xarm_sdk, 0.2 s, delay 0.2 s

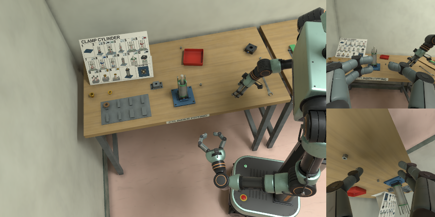R 301 -294 938, 46 0 -89, 22 97 11, 79, tips 0 -49 145, 12 47 147, -12 48 147. L 421 94 1080, 37 -92 11, -93 -37 0, 29, tips 0 24 129, 12 -23 131, -12 -23 131. Base. Camera 395 754 2317, 19 -52 -84, -97 -21 -9
right.set_servo_cartesian([301.3, -293.7, 938.4, 172.8, 26.8, 164.2])
right.set_gripper_position(535)
right.move_thumb(0.0, -48.9, 145.5)
right.move_index(11.5, 47.5, 146.6)
right.move_middle(-11.5, 47.7, 146.7)
left.set_servo_cartesian([421.3, 94.2, 1080.4, 0.6, -83.9, 111.1])
left.set_gripper_position(197)
left.move_thumb(0.0, 23.5, 129.2)
left.move_index(11.5, -23.0, 130.6)
left.move_middle(-11.5, -22.7, 130.5)
base.move(0.0, 0.0, 0.0)

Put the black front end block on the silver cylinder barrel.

right.set_servo_cartesian([310.6, -343.4, 936.0, 170.9, 22.7, 147.9])
right.set_gripper_position(537)
right.move_thumb(0.0, -49.1, 145.4)
right.move_index(11.5, 47.8, 146.5)
right.move_middle(-11.5, 47.6, 146.7)
left.set_servo_cartesian([421.1, 94.3, 1080.5, 0.4, -83.9, 111.3])
left.set_gripper_position(195)
left.move_thumb(0.0, 23.6, 129.2)
left.move_index(11.5, -22.4, 130.8)
left.move_middle(-11.5, -22.6, 130.1)
